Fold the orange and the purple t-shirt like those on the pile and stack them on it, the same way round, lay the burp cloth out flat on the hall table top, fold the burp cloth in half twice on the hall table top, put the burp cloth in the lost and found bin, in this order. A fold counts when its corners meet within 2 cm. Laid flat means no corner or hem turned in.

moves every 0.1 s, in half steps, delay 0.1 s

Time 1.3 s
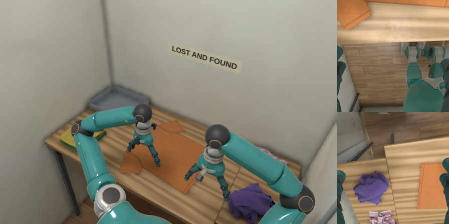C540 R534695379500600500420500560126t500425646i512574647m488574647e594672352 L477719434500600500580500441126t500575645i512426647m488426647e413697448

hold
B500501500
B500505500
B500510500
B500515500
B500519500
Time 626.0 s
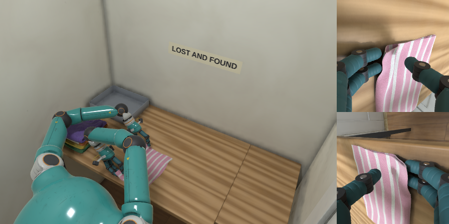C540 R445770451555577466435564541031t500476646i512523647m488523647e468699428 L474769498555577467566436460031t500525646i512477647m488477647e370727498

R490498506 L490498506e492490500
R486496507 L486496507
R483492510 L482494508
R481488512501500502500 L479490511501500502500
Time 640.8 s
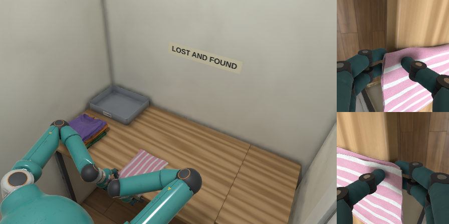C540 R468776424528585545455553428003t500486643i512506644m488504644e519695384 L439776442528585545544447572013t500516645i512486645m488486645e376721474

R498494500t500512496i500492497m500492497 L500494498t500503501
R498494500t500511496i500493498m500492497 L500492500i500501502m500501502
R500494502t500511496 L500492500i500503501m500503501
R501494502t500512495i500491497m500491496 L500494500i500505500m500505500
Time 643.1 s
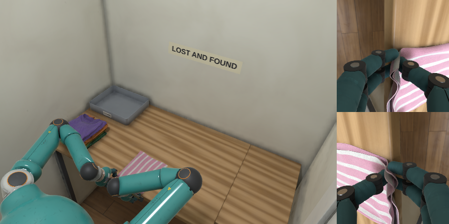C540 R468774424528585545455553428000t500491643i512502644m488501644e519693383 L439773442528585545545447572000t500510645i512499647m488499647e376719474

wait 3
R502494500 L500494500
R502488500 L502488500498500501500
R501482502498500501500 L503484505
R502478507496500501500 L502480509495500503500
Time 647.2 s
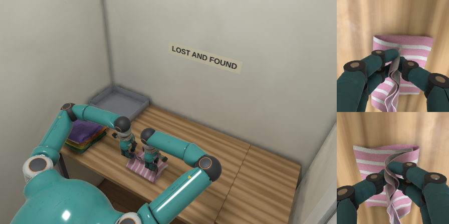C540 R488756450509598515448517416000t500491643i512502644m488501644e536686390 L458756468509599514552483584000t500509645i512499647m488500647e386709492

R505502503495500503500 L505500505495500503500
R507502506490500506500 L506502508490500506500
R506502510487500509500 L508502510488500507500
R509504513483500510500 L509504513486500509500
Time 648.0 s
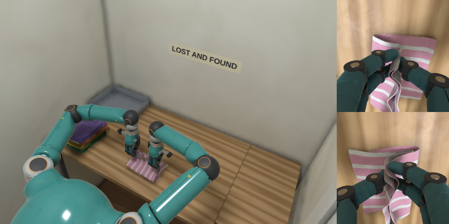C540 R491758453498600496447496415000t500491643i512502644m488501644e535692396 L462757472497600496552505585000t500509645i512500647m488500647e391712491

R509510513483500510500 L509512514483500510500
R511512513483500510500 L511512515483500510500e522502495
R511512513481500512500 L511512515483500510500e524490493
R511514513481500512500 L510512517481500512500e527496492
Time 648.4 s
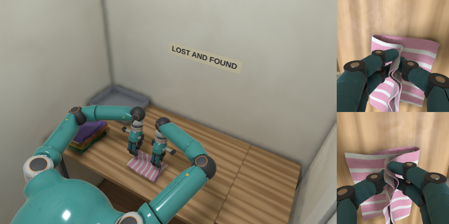C540 R492760456491598484448482416000t500491643i512502644m488501644e533696399 L463759475490598484552519584000t500509645i512500647m488500647e395713490

R509514514483500510500 L510516517481500512500e531500491
R511516515483500510500 L510518517483500510500e529500491
R513518515481500510500 L509518514483500510500e533506490
R511518513481500510500 L507518514483500510500e536504488
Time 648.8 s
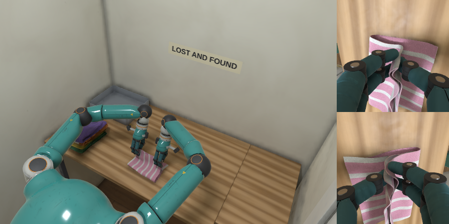C540 R495763459481593469451463421000t500491643i512502644m488501644e529703407 L466763478481593469549536579000t500509645i512500647m488500646e403713488

R509518513483500510500 L507518514483500510500e536504486
R507518512484500508500 L507516514485500511500e541506483
R505516512486500507500 L507514512487500509500e539508483
R504510509490500506500 L506510510490500506500e526508486
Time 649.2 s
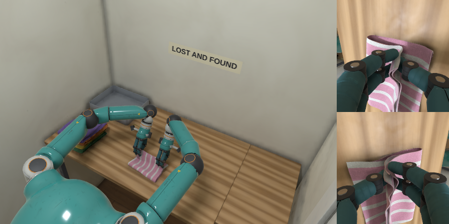C540 R496767461474587457454450426000t500491643i512502644m488501644e523709414 L467767481473587458545550574000t500509645i512500647m488500646e412714484

R503510505493500504500 L503510505493500504500e517508490
Le510498494
L500500500
hold
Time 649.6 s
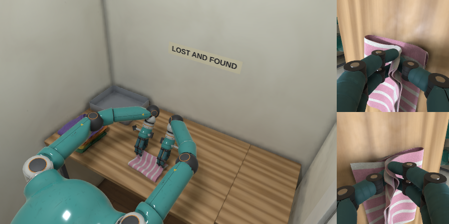C540 R497768462471584454456446429000t500491643i512502644m488501644e521711416 L468768482471584454544554571000t500509645i512500647m488500646e414715483

R500502500
hold
hold
R500500500498500501500 L499500498498500501500
L499500496
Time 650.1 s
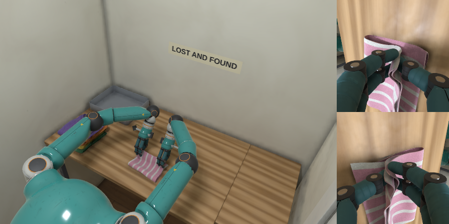C540 R497768462472584454456446429000t500491643i512502644m488501644e520712416 L468768482471584454544554571000t500509645i512500647m488500646e414715483

R500502498498500501500 L499500494498500501500
R499500496 L498498491
R499500498
Rt500523486 Lt500471482i500523486m500523486
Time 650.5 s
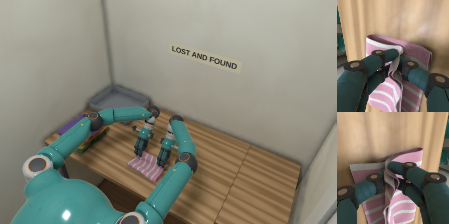C540 R497768462471583452456444429000t500491643i512502644m488501644e521712416 L467768480470583453544556571000t500509645i512500647m488500646e414715483

Rt500515491i500490494m500490494 Lt500480488i500514491m500514491
R500498500t500500499i500507500m500507500 L498498501t500498497i500495498m500495498
Rt500489502i500518502m500518502 Lt500511500i500481500m500481500
Rt500486503i500519502m500520502 Lt500514501i500480501m500479501
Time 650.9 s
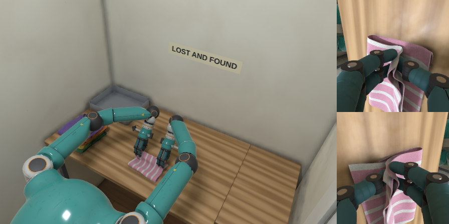C540 R497768462471583452456444429002t500489643i512508644m488507645e520712416 L467768481470583453544556571000t500511644i512494645m488494645e414715483

Rm500516502 Lt500513502i500483501m500482501
Rt500495501i500506501m500507501 Lt500506500i500493500m500493500
R505500497m500501500 L497500503t500501500m500499500
R507500496 L492500506
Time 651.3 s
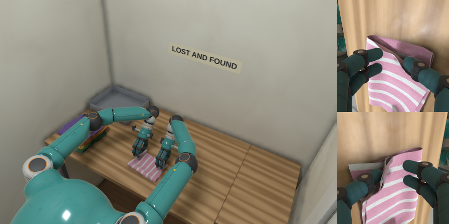C540 R497768462471583452456444429027t500478645i512522646m488522647e521712416 L467768481470583453544556571027t500523645i512479646m488478646e413715483

R514500493 L487500509
R518500492 L483498510e486490507
R523500489 L480498514e484482506
R528498488500500498500 L477498517e482486508
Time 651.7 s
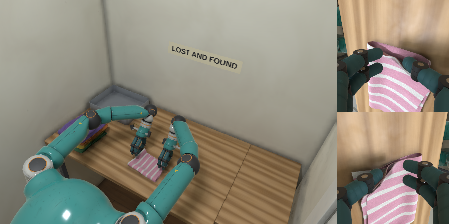C540 R501768460471583452456444430027t500478645i512522647m488521646e523712414 L463767483470583453544556571026t500522645i512479646m488479646e410713484

R528498488502500499500e519490482 L477498519502500499500
R526494488505500497500e521486480 L479494520505500497500
R526490488507500496500e525482473 L480488516508500494500
R525484490512500493500e527472472 L480484514512500493500
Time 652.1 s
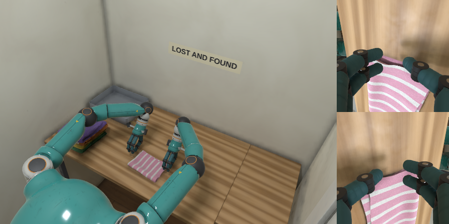C540 R507767457473585456455448428027t500478645i512522647m488521646e528709409 L459766487472585456545552572026t500522645i512479646m488479646e404710487

R517478490514500491500 L486480509514500493500
R510470492514500491500 L490474506514500491500
R505474495512500493500 L493476504512500493500
R502478499510500494500 L495476503510500494500
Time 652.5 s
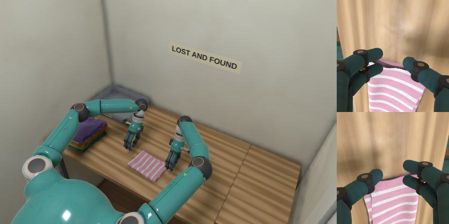C540 R510762455479591465452459423027t500478645i512522647m488521646e533703403 L456761489478591465548542577026t500522645i512479646m488479646e397705489

R500484498507500496500 L496482501507500496500
R500488498 L498486500505500497500
R500494498
R500498500500500500500
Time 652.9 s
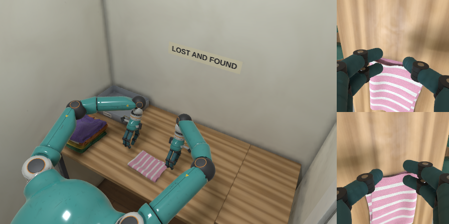C540 R510759455480593468451462421027t500478645i512522647m488521646e534701401 L456758489480593469549537579026t500522645i512479646m488479646e394702489

hold
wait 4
L498500500
hold
hold
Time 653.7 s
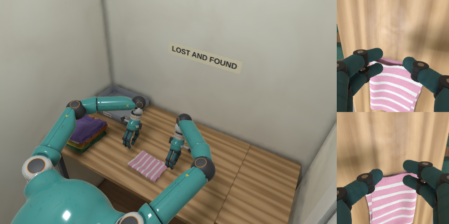C540 R510759455480593468451462421027t500478645i512522647m488521646e534700401 L456758489480593468549538579026t500522645i512479646m488479646e394702489

hold
B495500500
B483499500
R497498495 B468498500
B456498500
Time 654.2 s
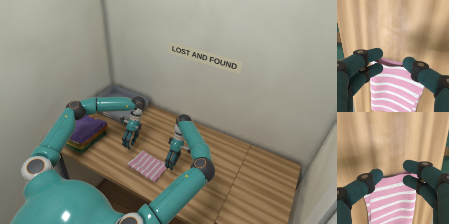C540 R508760452480592467451462422027t500478645i512522647m488521646e531701395 L454759486480592468549538579026t500522645i512479646m488479646e391703483

B452498500
B455498500
B466498500
B482499500
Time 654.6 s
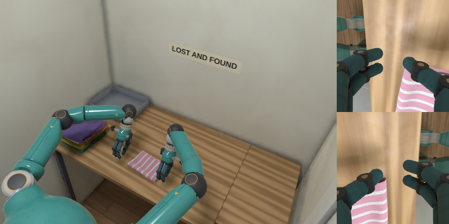C540 R498759435481593468451463421027t500478645i512522647m488521646e523700381 L444758469480593468549537579026t500522645i512479646m488479646e383702469

hold
hold
hold
hold
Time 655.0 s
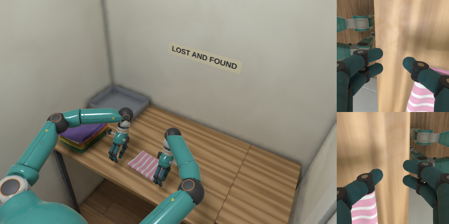C540 R497759432480593468451462421027t500478645i512522647m488521646e521700377 L442759466480593468549538579026t500522645i512479646m488479646e381702465

hold
hold
hold
hold
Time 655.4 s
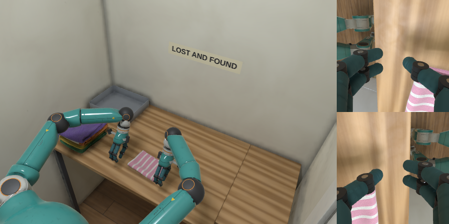C540 R496759431480593468451462421027t500478645i512522647m488521646e521700377 L442758466480593468549538579026t500522645i512479646m488479646e381702465

Rt500499500i500501500m500501500 Lt500501500i500499500m500499500
R497500503502500499500t500490500i500509500m500510500 L504500501502500499500t500510500i500491500m500490500
R491502510505500497500t500483500i500517500m500517500 L510500500505500497500t500517500i500483500m500483500
R486500515507500496500 L518498500507500496500m500485500
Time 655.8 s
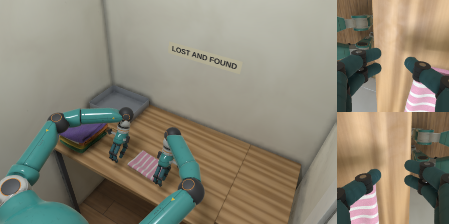C540 R496759432482593469451464421043t500469645i512529647m488529647e520700377 L443758466481593470549536580043t500531646i512471647m488471647e381702465

R485500521510500494500 L525498500510500494500
R483498527514500493500m500504500 L530500503512500493500
R480498530516500492500 L532502506514500491500
R480500532517500490500 L534502506517500490500
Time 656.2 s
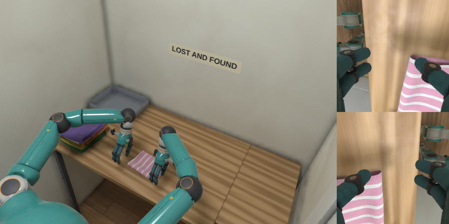C540 R492759438487597479449475418060t500461645i512538647m488538646e519699379 L450758466486597478551526582060t500539645i512462646m488462647e384701464

R482502533517500490500 L536504505517500488500
R487506530517500490500 L534508502517500490500
R489508528517500490500e493492504 L533512502517500490500
R490514522517500490500e496490501 L528518503517500490500
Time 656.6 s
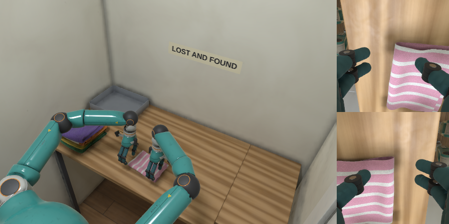C540 R489760445495599491448489416060t500461645i512538647m488538646e517698380 L457760467494599491552511585060t500539645i512462646m488462647e386700463

R491520519516500492500 L522522503515500489500
R495526511512500495500 L514526501510500492500
R499530504505500497500 L506528499507500498500
R501524502502500499500 L504522499
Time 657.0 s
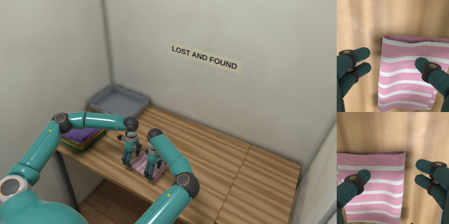C540 R488766448500600499447499415060t500461645i512538647m488538646e517699380 L461766468499600499553501585060t500539645i512462646m488462647e386701463

R502516500502500499500 L502516500500500498500
R500508498
hold
hold
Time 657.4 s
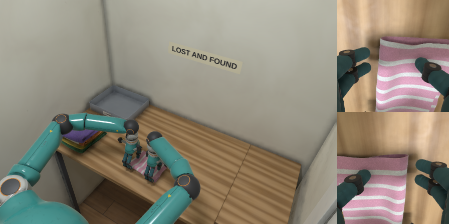C540 R488768448500600500447500415060t500461645i512538647m488538646e517699380 L461768468500600500553500585060t500539645i512462646m488462647e386702463

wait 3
R501500502
hold
R500500500
hold
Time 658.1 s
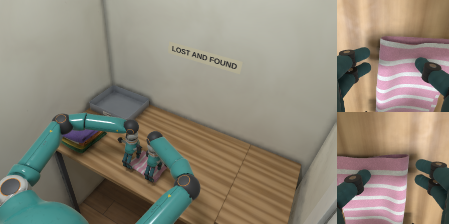C540 R488768448500600500447500415060t500461645i512538647m488538646e517700380 L461767468500600500553500585060t500539645i512462646m488462647e386702463

hold
R500502500 L502502500
R500504502 L502506500
R500508502 L500508500
R498512501 L498510501
R498514500 L498510501
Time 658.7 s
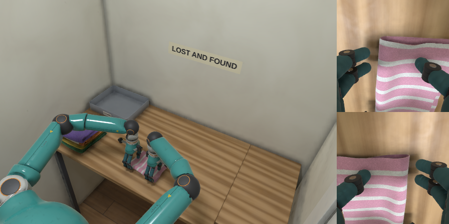C540 R488769449500600500447500415060t500461645i512538647m488538646e517700381 L461769468500600500553500585060t500539645i512462646m488462647e386703464

R498512500 L500510502
R498508500 L500508502
R498504501 L500506500
hold
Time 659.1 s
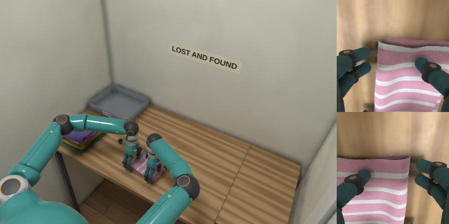C540 R488771449500600500447500415060t500461645i512538647m488538646e517701381 L461771468500600500553500585060t500539645i512462646m488462647e386704464

hold
hold
R500502500 L500502500
R500504500
R500504500 L500504500
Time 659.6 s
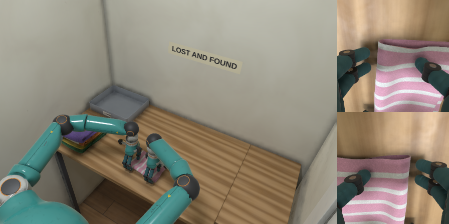C540 R488772449500600500447500415060t500461645i512538647m488538646e517702381 L461771468500600500553500585060t500539645i512462646m488462647e386704464

R500504500 L500504500
R500504500 L500504500
R500504500 L500504500
R500504500 L500504500
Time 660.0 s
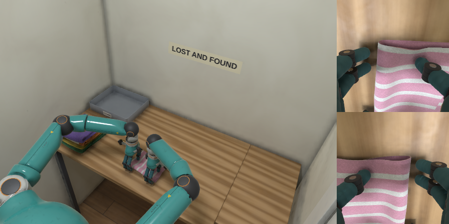C540 R488773449500600500447500415060t500461645i512538647m488538646e517702381 L461772468500600500553500585060t500539645i512462646m488462647e386705464

R500504500 L500504500
hold
hold
hold
R500502500498500501500 L502500500
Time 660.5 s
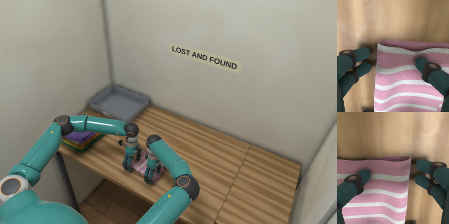C540 R488773449500600500447500415061t500461645i512538647m488538646e517702381 L461772468500600500553500585060t500539645i512462646m488462647e386705464

R502502500495500503500 L502502500498500501500
R502502500495500505500 L502502500495498503500
R500502498493500504500t500499501 L500504500495498505500
R500504498493500502500 L500504500495500505500
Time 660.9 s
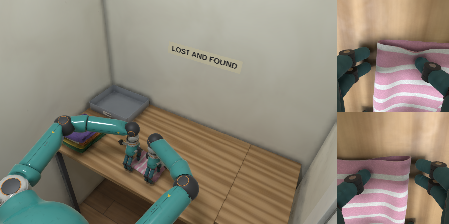C540 R488773449498600497447496415061t500460645i512538647m488538646e517703382 L461773468498600497552503585060t500539645i512462646m488462647e388706464

R500504500493500502500 L500504500493500504500t500501500
R502506500493500502500
R502506500495500503500 L500506500
hold
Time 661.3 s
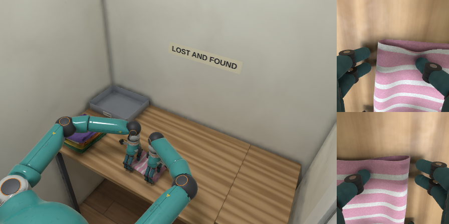C540 R488772449497600494447493415061t500460646i512538647m488538646e516704383 L461772468497600495552506585061t500540645i512462646m488462647e389706463

R500506498 Lt500500501
hold
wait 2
R499506496t500501499 L497506495
R496506491 L494504490
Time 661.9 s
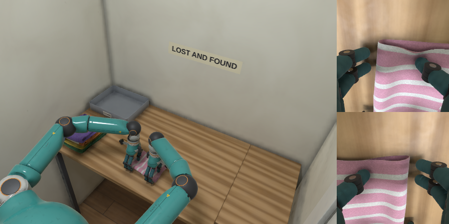C540 R488772448496600494447493415062t500459646i512538647m488538646e516704383 L461772468497600495552506585061t500540646i512462646m488462647e389706463

R493504486 L489504485
R488502481 L487504478
R485502476 L484504473
R486502474 L482502471
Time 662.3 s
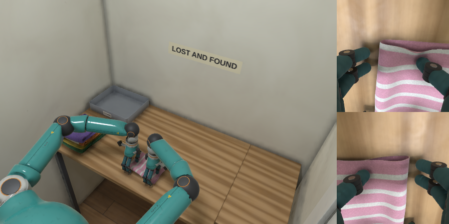C540 R486772445496600494447493415061t500460645i512538647m488538646e517703382 L459772464497600495552506585062t500541646i512462646m488462647e387705464

R486502474t500502501 L482502471
R484502473 L482502471t500498500
R484502473 L482502471
R484502473 L482502471
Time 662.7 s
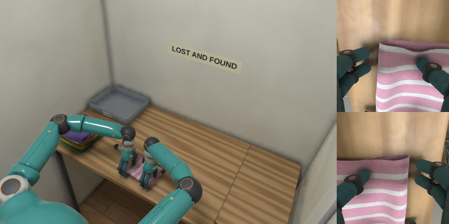C540 R482772439496600494447493415061t500460646i512538647m488538646e520702378 L455772458496600495552506585062t500541646i512462646m488462647e382704465

R484502473 L480500471t500498499
R484502473 L480500471
R484500473 L482502471
R484500473 L484500473t500499500
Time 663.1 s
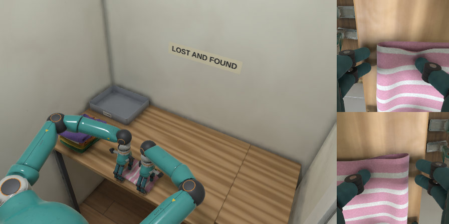C540 R478772433496600494447493415061t500461646i512538647m488538646e522701376 L451772451496600494552507585060t500539645i512462646m488462647e379703466

R487502476 L485500476
R488502481 L487502478
R491502486 L490502483t500501500
R495502488 L493502488
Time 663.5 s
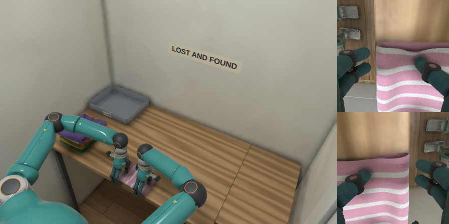C540 R476772429496600494447493415060t500461646i512538647m488538646e523701374 L448772447496600494552507585060t500539645i512462646m488462647e377702466

Rt500500499
R499502498 L499502498
Lt500500501
hold
R500500500500500500500
R500502500503500497500 L500504500502502500500t500499500
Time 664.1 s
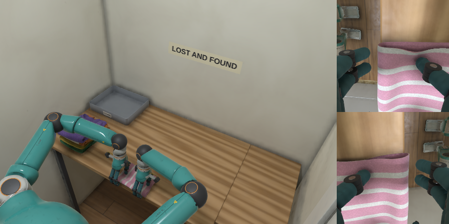C540 R475772428496600493447492415061t500460645i512538647m488538646e523701374 L447772446496600494552507585061t500540646i512462646m488462647e377702466

R499504498507498496500t500501501 L500506500505502497500
R499506498512498493500 L498508500510502494500
R500506498514500491500 L498508500514500493500
R499506498517500490500 L499508498517500490500
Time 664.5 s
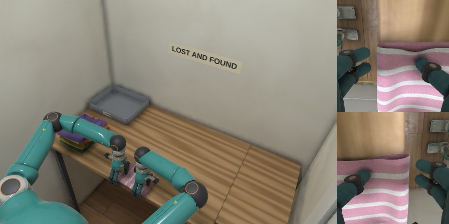C540 R475773428500600499448499415061t500461645i512538647m488538646e523700373 L447773446499600499553502585060t500539646i512462646m488462647e376702466

R499508498519500488500 L499508498519500488500
R499508498521500489500t500499500 L499506498519500488500
R499506498521500489500 L500506498520500486500
R499508496521500489500 L499506498522500487500
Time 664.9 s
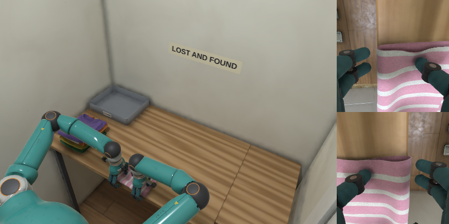C540 R475774428510598515449518416060t500461646i512538647m488538646e524699371 L447774446509599515552483584060t500539646i512462646m488462647e374700466

R497510495522500487500 L497508497521500489500
R497512495522500487500 L497510495519500488500
R497512495519500488500 L497512495520500486500
R497514495519500488500 L497514495522500487500
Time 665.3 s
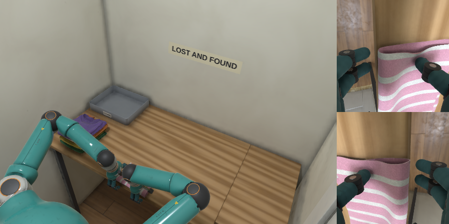C540 R475777427519593531451536421061t500460646i512538647m488538646e524699372 L447776445518594530549465580060t500539646i512462646m488462647e375701466

R495514495521500489500 L497514495521500489500
R495514495522500487500 L497512495521500489500
R498512493520500486500 L497512495519500488500
R498508493517500490500t500502499 L497508495517500488500
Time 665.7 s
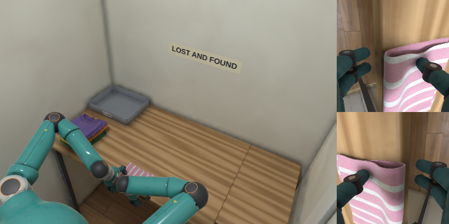C540 R474779427527586544455551427062t500459646i512538647m488538646e523702374 L447778445526586543546450573062t500541646i512462646m488462647e378703466

R497506495514500491500 L498506493516500492500
R497504495512500493500t500503499 L497504495512500493500
R499504498510500494500 L499504498507500496500
Rt500502500 L500502500504500499500
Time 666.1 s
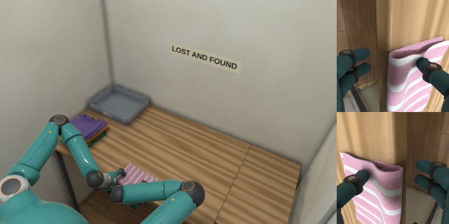C540 R474780426533578553459562433061t500460645i512538647m488538646e522705377 L446779444532578553541438567062t500540646i512462646m488462647e381706466

L500502500t500498499
Rt500502501
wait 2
R500502500 Lt500499500
Rt500501500 L500502500
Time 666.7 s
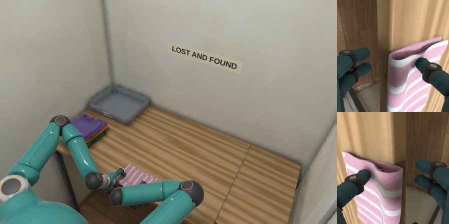C540 R474780426534576555460565435060t500461646i512538647m488538646e521705378 L446780444533577554541437565061t500540645i512462646m488462647e382706465

R500504500 L500504500t500499501
hold
Rt500501500
Lt500498500
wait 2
R500502500t500503500i500498500m500498500 L500502500i500501500m500501500
R499500498t500514498i500490499m500490499 L499500498t500491499i500507500m500507500
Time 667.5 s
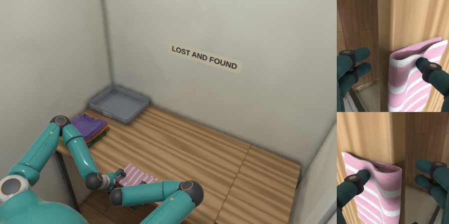C540 R474780426534576555460565435061t500460646i512538647m488538646e521705378 L446780443533577555541436565061t500540646i512462646m488462647e382707465

R497498495t500505500i500495500m500495500 L497498495t500497500i500503500m500503500
R496496493t500499500i500495500m500495500 L496496493t500495500i500505500m500505500
R496498493i500496500m500496500 L496496493t500501500i500505500m500505500
R496496493i500495500 L498494493
